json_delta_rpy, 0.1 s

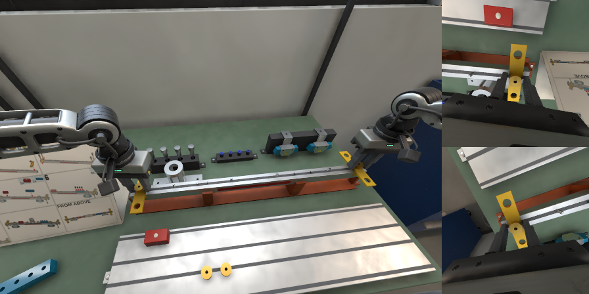R 387 -462 111, 0 1 -100, 10 99 1, 33. L 388 179 112, 0 0 -100, 13 99 0, 33. Base. Head -7 46. Camera 120 -10 516, 69 -8 -72, -12 -99 0

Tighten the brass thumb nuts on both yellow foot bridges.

{}
